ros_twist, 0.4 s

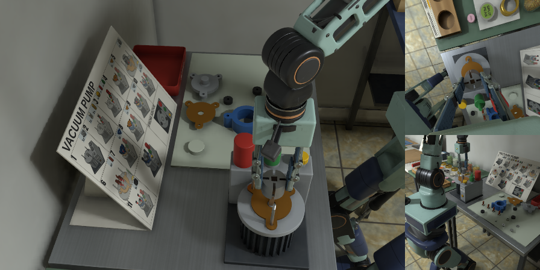R 438 146 212, -1 0 -100, 98 -18 -1, 44. Base. Camera 602 641 873, -4 -68 -73, -100 9 -2

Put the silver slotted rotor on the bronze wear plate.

twist: {linear: {x: -0.001, y: -0.001, z: -0.021}, angular: {x: 0.00, y: 0.00, z: 0.00}}
gripper: {position: 0.034}
cmd_vel: {linear: {x: 0.000, y: 0.000}, angular: {z: 0.000}}
